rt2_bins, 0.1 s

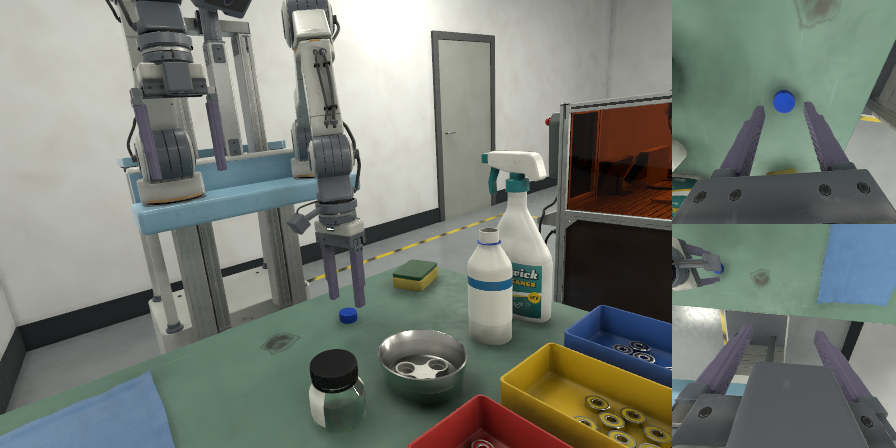R 587 -204 301, 0 0 -100, 0 -100 0, 80. L 650 1 46, 0 0 -100, -97 -23 0, 50. Camera 1153 -321 321, -82 52 -23, 55 83 -11

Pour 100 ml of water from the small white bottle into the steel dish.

0 128 128 128 128 128 128 0 128 128 128 128 128 128 96
